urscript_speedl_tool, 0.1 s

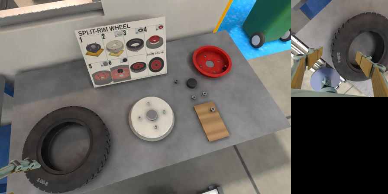R -426 630 -36, 14 97 19, 53 -24 81, 118. Base. Camera 1575, 1 91 42, 100 -1 0

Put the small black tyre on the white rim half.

speedl(in_tool([0.000, 0.000, 0.000, 0.00, 0.00, 0.00]), a=5)
rq_move(84)
set_base([0.000, 0.000, 0.00])
